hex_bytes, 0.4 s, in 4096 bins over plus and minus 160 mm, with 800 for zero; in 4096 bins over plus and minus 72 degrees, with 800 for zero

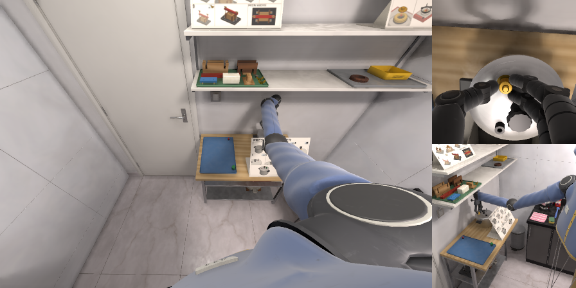R 437 776 988, 0 100 1, 100 0 -1, 16, tips 0 -20 176, 15 18 177, -15 18 177. Base. Head -26 44. Camera 951, 0 70 71, 100 0 0

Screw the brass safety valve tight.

7EE80D8008057FC356E1680080080080080E800800800800800800800800800
